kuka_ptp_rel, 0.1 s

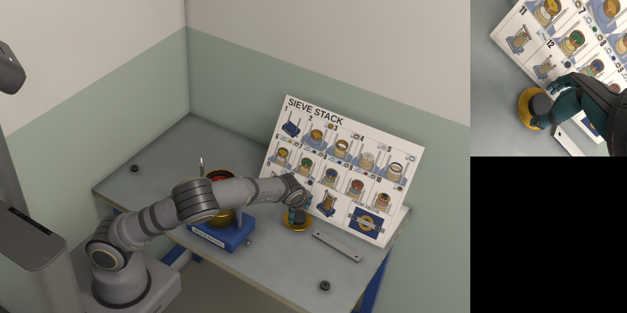R joints 71 45 48 93 -20 24 -25, 525 -246 35, 0 0 -100, 100 0 0, 62, tips 13 2 105, 18 77 105, 4 77 105. Torso joints 428. Base. Camera -506 -713 1207, 63 42 -65, 56 -83 1

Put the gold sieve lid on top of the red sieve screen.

PTP_REL {A1 -0.11, A2 0.20, A3 -0.15, A4 -0.07, A5 -0.05, A6 -0.14, A7 -0.04}
